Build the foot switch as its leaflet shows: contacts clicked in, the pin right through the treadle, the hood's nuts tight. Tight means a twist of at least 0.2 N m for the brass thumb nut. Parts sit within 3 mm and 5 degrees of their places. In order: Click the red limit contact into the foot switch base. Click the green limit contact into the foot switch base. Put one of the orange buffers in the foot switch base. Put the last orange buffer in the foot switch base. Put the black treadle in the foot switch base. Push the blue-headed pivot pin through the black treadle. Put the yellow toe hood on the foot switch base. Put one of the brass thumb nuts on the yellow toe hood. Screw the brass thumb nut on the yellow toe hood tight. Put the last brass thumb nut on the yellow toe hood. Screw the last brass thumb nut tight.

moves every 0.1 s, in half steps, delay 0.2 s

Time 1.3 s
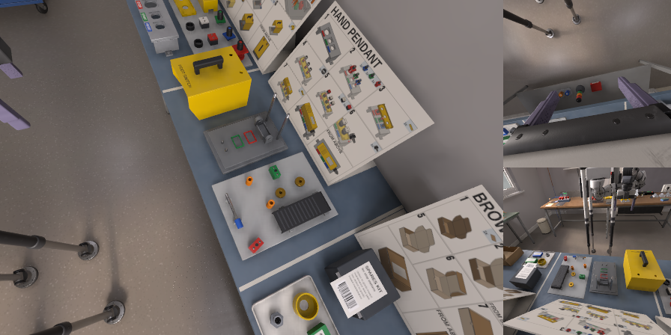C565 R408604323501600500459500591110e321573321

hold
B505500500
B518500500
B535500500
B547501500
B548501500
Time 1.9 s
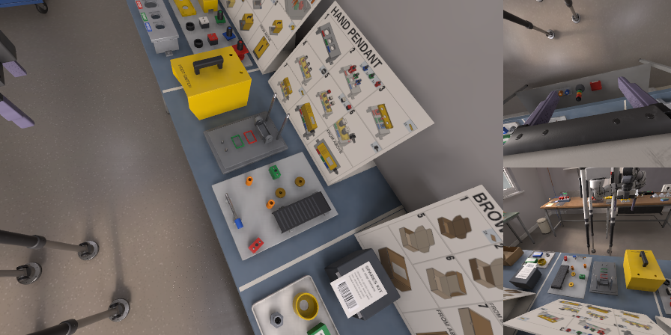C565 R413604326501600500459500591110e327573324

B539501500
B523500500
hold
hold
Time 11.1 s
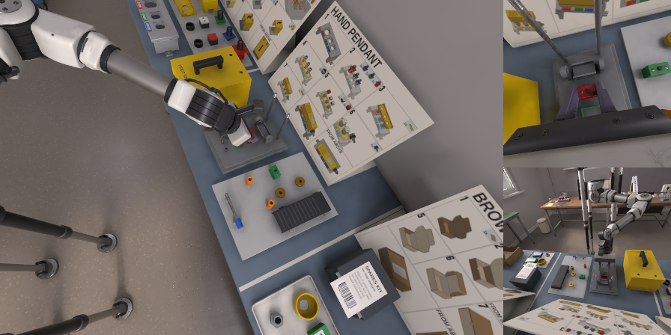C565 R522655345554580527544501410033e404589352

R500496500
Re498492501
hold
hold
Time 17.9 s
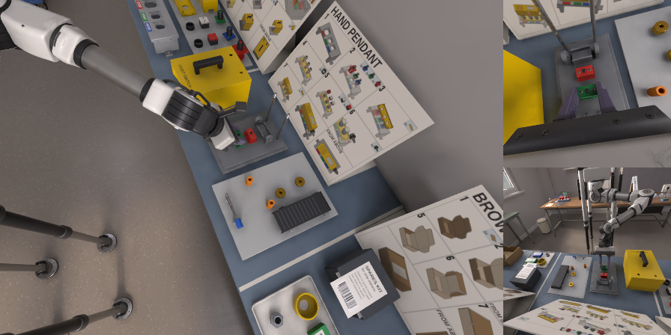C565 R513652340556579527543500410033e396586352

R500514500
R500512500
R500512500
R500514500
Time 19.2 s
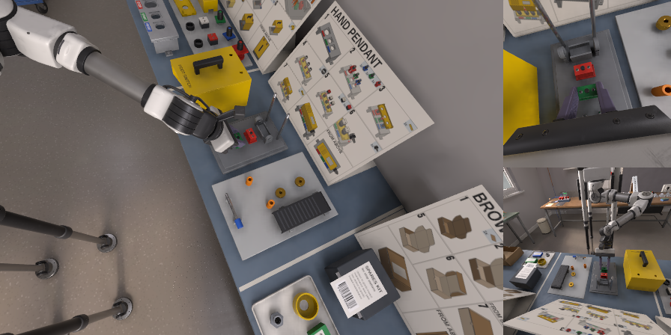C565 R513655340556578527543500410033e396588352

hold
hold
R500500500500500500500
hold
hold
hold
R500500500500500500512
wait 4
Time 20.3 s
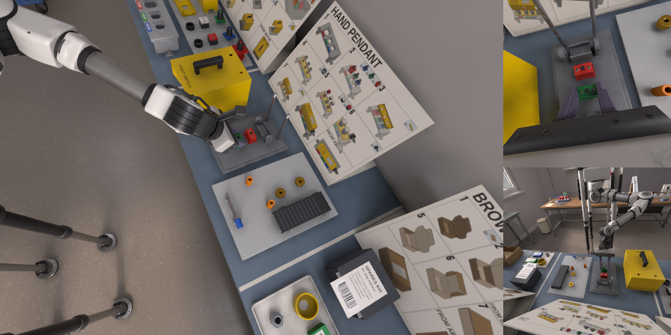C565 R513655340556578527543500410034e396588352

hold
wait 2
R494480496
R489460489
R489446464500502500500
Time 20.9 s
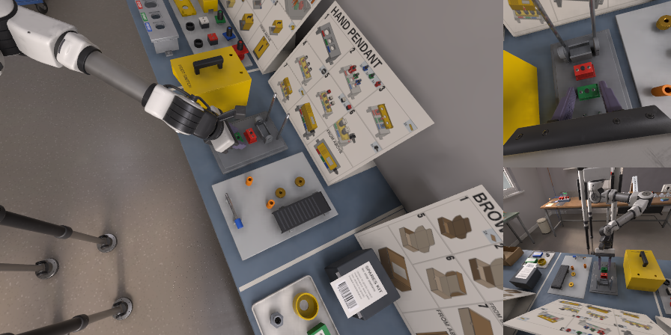C565 R513655340556579527543500410045e395587352

R497448435501504502493
R509464409499506503500
R520484399499508503500e560488501
R527502396499508503500
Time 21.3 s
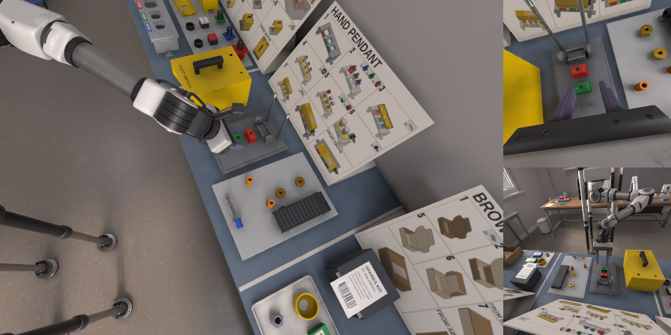C565 R511646333556579526542500409045e395583352

R528514404499508503500
R523528431
R518530463499502503500
R510520486
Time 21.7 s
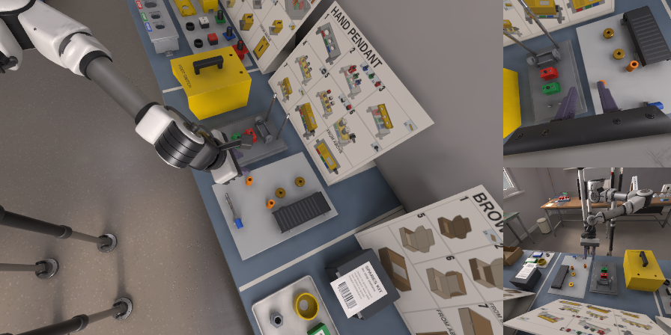C565 R515645313556580523537500407038e410583351

R505508496500502500500
hold
hold
hold
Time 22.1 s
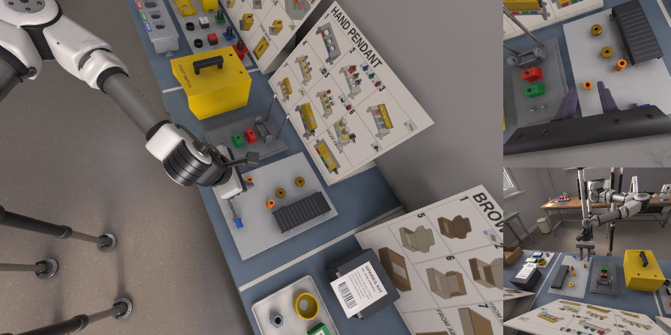C565 R518649308555580522536501407038e415586351

R505516502
R510530505
R513538506
R510534505502502499500
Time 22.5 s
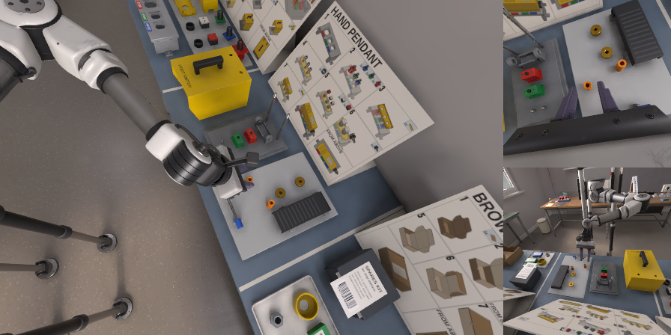C565 R519651308556580522536500407038e416588350

R508526504
R505518502499500498462
R503510501
R501504502
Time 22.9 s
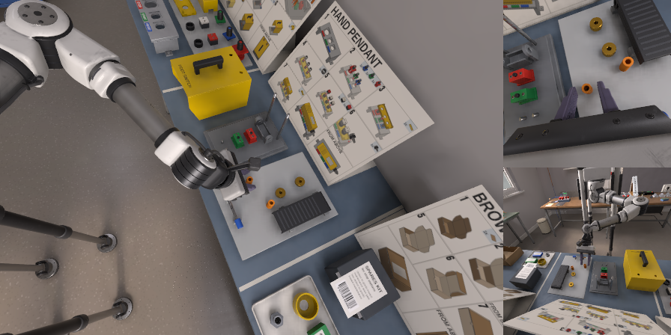C565 R521657309556580522535501406038e417592350

hold
hold
hold
hold
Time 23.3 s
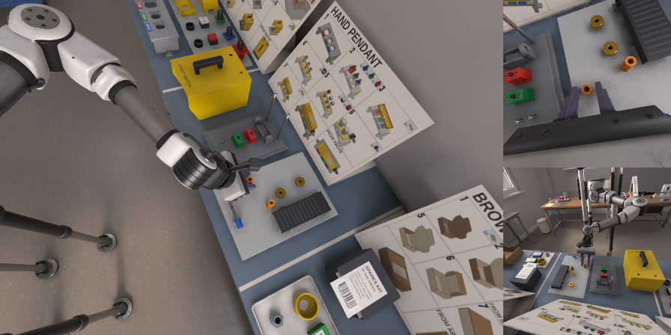C565 R521658309556580522535500406024e417593350

hold
hold
R500482500
R497462503500498500500e499472503
R479448529500490500500e475458507
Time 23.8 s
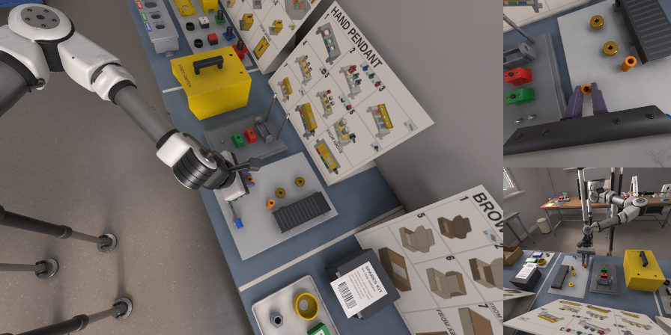C565 R521657309556580521535500406017e416592350

R460448558500484500500
R443458581500478500500
R437474590498474501500
R434490591499472503500
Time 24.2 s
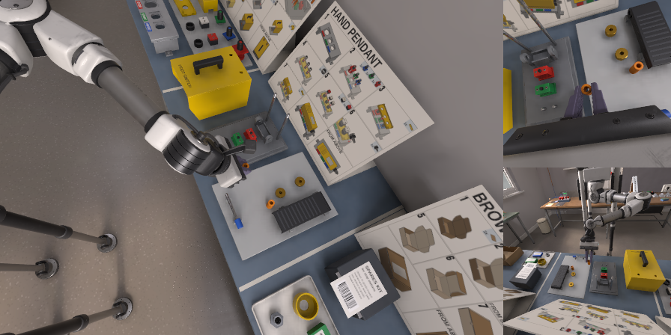C565 R514647319554580527545500411017e407584352

R439502587501474502500
R457516563500482500500e451502499
R477524534500490500500e477504500
R489520515e492504501
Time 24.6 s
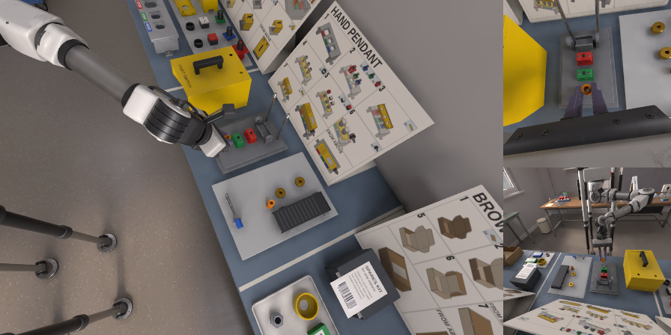C565 R502647336548580535559500420017e392584352

R494512507500498500500e496506500
R499504503500498500500e501502502
Re504500499
hold
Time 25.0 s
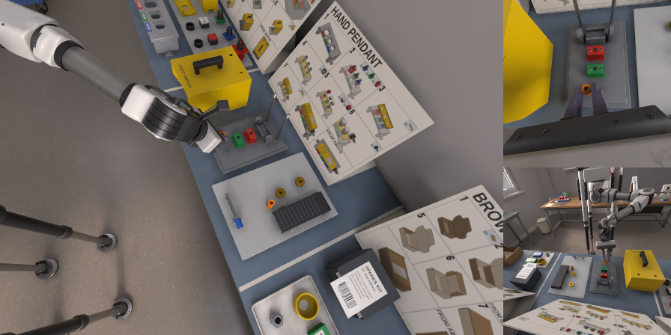C565 R501650339547580536561500421017e391584352

R500500500
hold
hold
R500506500
R503514501
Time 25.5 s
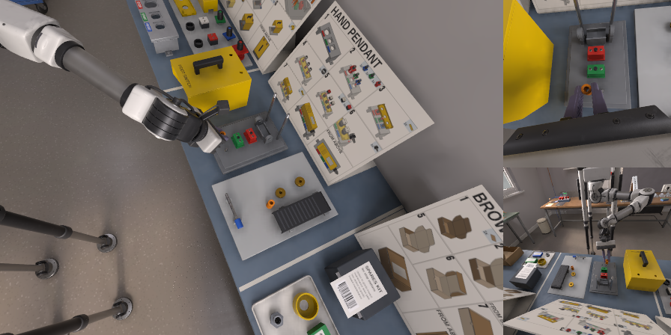C565 R501650339547580537561500421017e391584352

R503518501
R502518499
R500514500501500497500
R500512500
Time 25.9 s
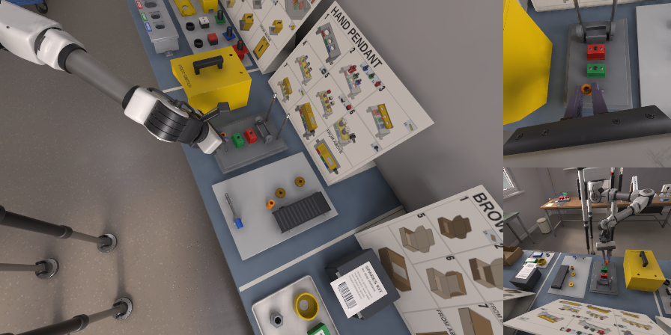C565 R501653339547580537561500421017e391586352

R498510501
R500508500
hold
hold
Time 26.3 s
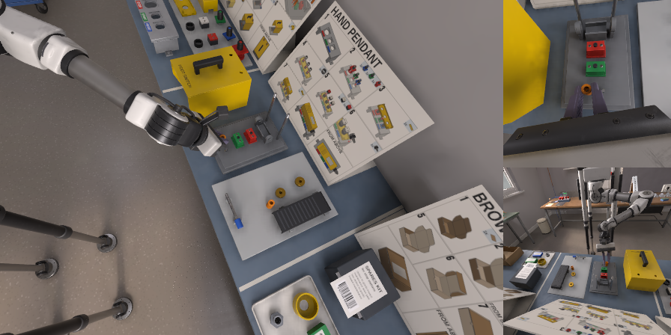C565 R501655339548580537561500421017e391588352

hold
R500500500500500500510
R500500500500500500509
hold
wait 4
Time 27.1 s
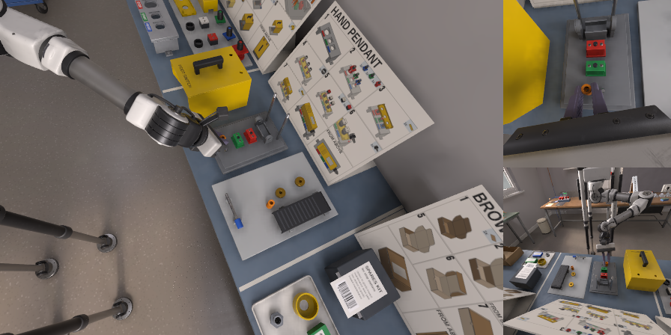C565 R501655339548580537561500421025e391588352

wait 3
R497486497
R494468489500504500500
R506454470500516500500
R523450449501532502512
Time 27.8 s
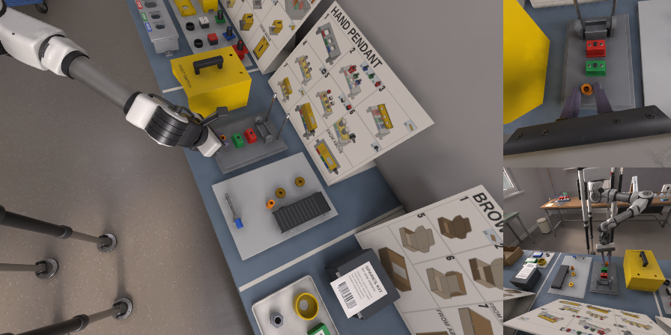C565 R501654339548580537561500421026e391588352

R546462429501550502500
R562476419500562500500e537468501
R568490415500568500500e548472501
R571494411500572500500e559472499
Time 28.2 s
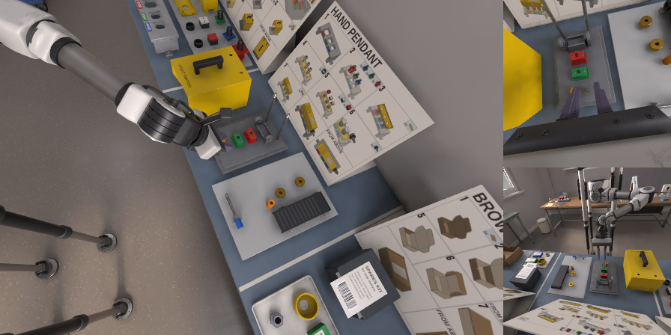C565 R507645327555580523538501408026e395580352

R572496413499574498500e565474497
R568502415499572498500
R566510420499566498500
R562516426498558501500
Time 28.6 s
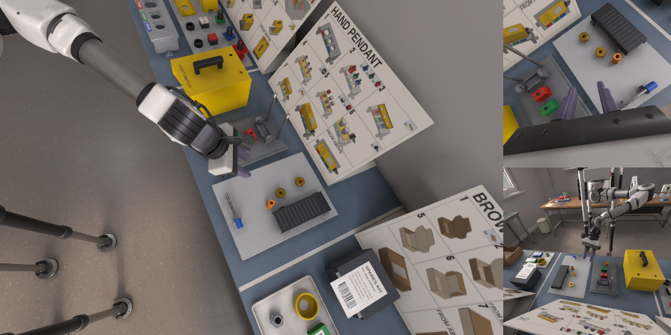C565 R521644309560580494488501401038e408575351

R546522446498542501500
R527524469499526498500
R510518488
hold
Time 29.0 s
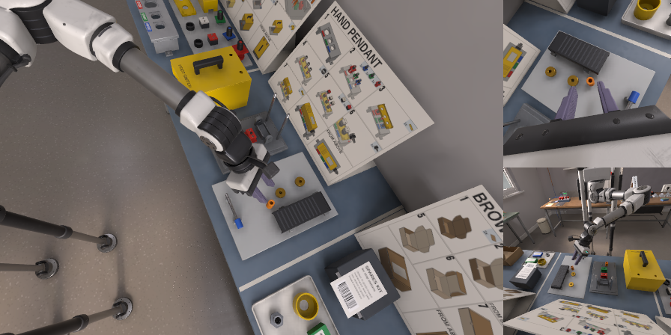C565 R531647296554580474455501411038e420577349

hold
hold
hold
R506516498
R511532496
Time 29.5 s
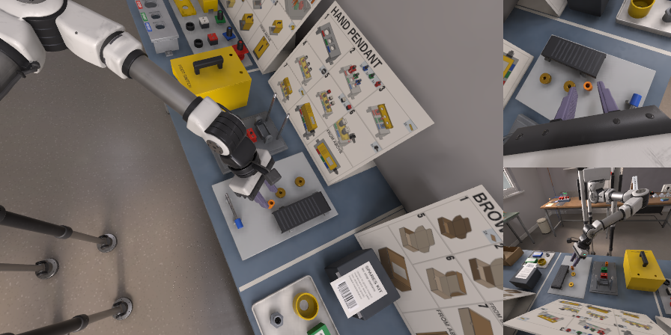C565 R532649294553580471451501413038e422579349

R513538495
R511534496
R507526497
R505518496502500499462
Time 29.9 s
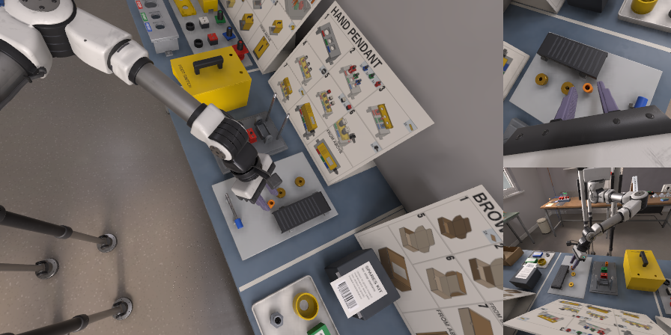C565 R534655293553580471451501413038e425583348

R504512499
R502506499500500500500
hold
hold
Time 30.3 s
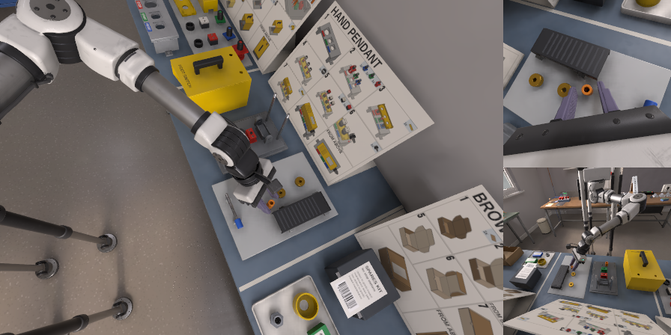C565 R535659293553580472451502413037e426585348

hold
hold
hold
R499482503500498500500
R498464505500492500500
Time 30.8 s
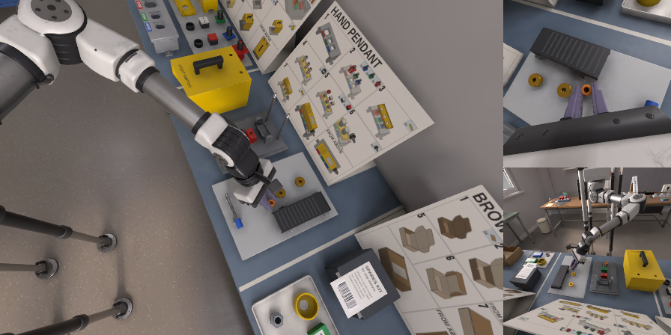C565 R535659293553580471451502413017e426585348

R483454523500468500500
R469456544500442500500
R460464558500426500500
R457476561500420500500
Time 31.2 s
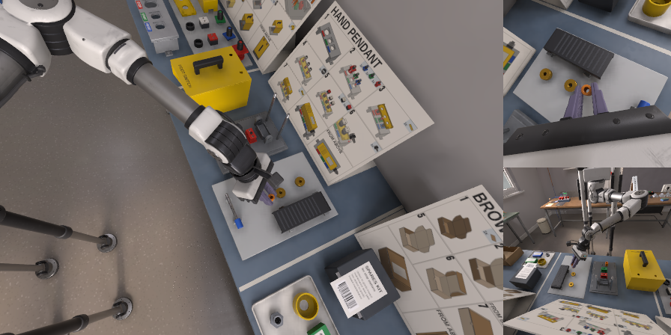C565 R532650298558580484471501404017e421579349

R457486561500418500500
R457490561500418500500
R455492557499418498500
R453496556500418500500
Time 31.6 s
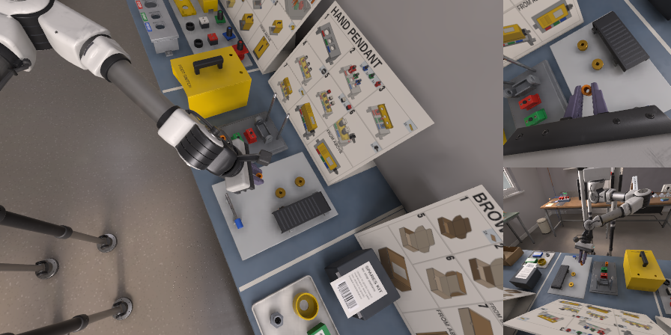C565 R524646310558579517527501404017e416582351

R451498557500418500500
R449498558500418500500
R445504559500418500500
R443510558499422503500
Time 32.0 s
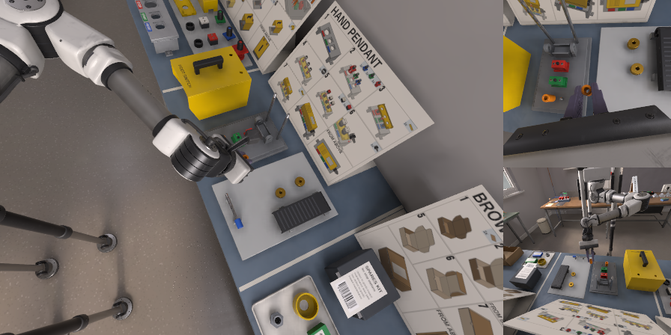C565 R514645322541579546576499435017e418586350

R454518543499438503500
R471524526499458503500e516506496
R485520512501476502500e518490496
R492510507501488502500e514480497
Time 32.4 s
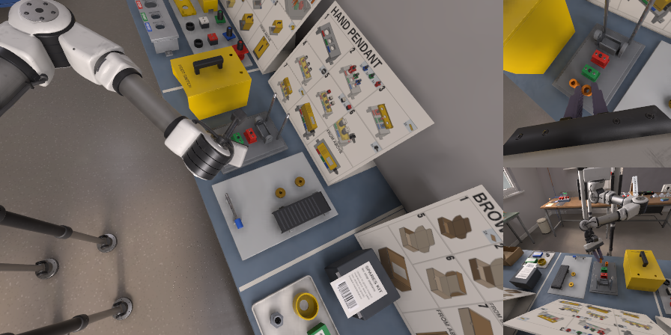C565 R505648331519580558596498471017e420589349

Re504484500
hold
hold
hold
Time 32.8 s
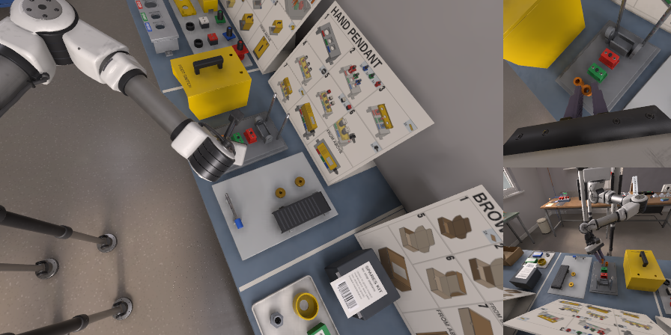C565 R504650333513579559598499479017e422586349

hold
R500504500500492500500e509496496
R500504500500486500500e521486494
R501504502500480500500e526478495
R499506503498478501500
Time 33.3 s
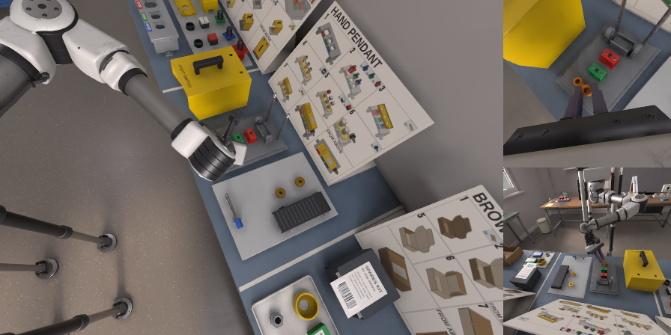C565 R504650333511580560598499482017e424585348

R501506502498484501500
R500514500
R500516500
R500516500
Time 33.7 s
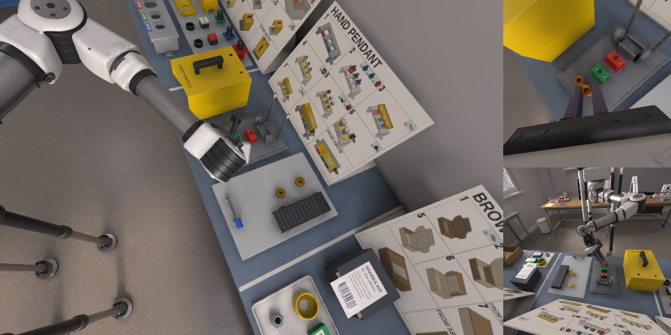C565 R503651333504580560600500494017e428585347

R500516500
R500512500
R500510500
R500506500
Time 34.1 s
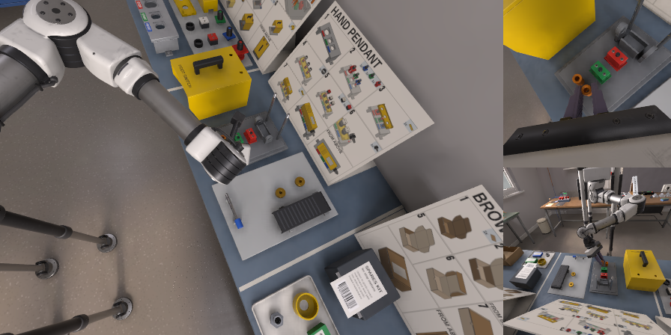C565 R504654333504580560600500494017e428586347

R500504500
hold
hold
R500500500500500500510
R500500500500500500509
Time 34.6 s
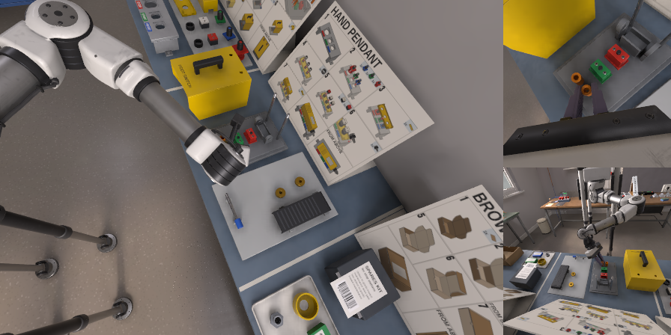C565 R504656333504580560600500494017e428587347

hold
hold
hold
hold
hold
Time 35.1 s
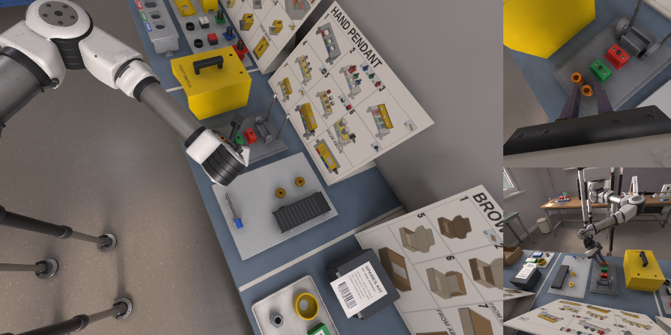C565 R504656333504580560600500494026e428587347

hold
R500484494
R503468486500502500500
R520454469500512500500
R540454453500524500540e539432483
R565462439502536499540e550436479
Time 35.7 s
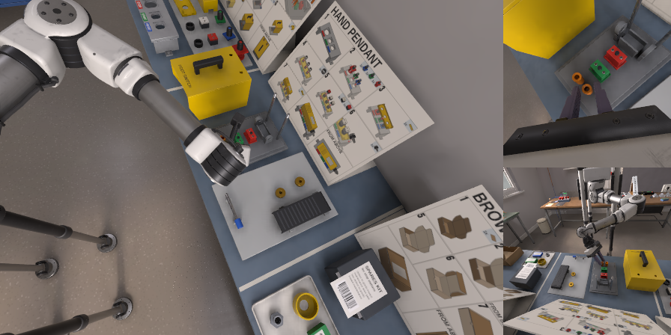C565 R504653332504580560600500494026e428585347

R577476433502546499540
R585488430500552500540
R587492431502556499532
R589494430502556499500
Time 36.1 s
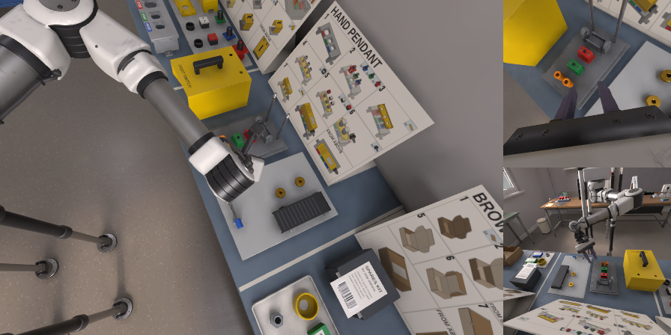C565 R517645318521579557594500466053e440575342

R587496429501558497500
R587500429499558498500
R587502431499554498500
R586508434499548498500
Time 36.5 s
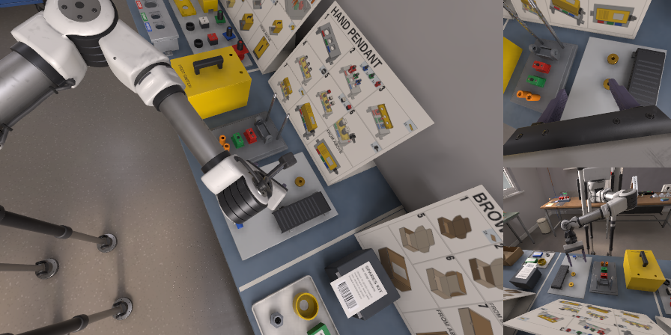C565 R535644303542579545573500431078e448575337

R580516440501542497500e539510473
R561522458501532497500
R538524477500520500500
R519516493
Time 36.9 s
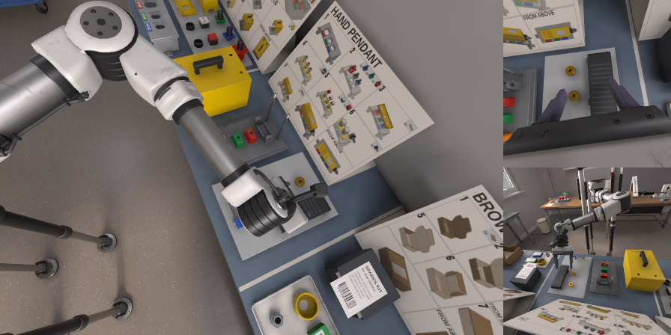C565 R552646290555578530547501412078e456577332

R506506498499504498500
R500500500499502498500
hold
hold
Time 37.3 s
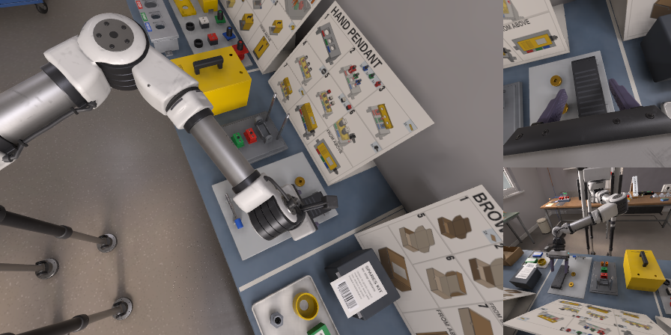C565 R556649288557578526541501409078e457579331

R506516504
R510532505
R511538507500502500500
R510534505
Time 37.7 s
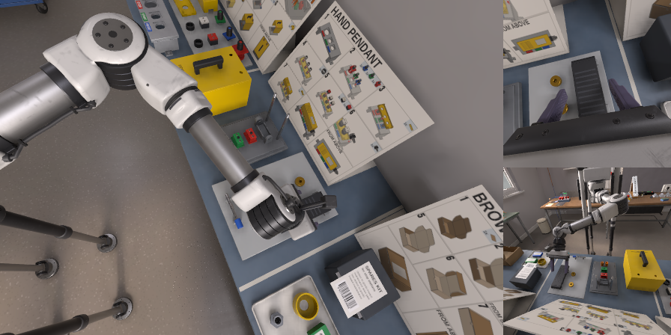C565 R556651288557578526541500409078e457581331

R508526505
R505520502500500500460
R503512503500500500460
R503506501500500500460
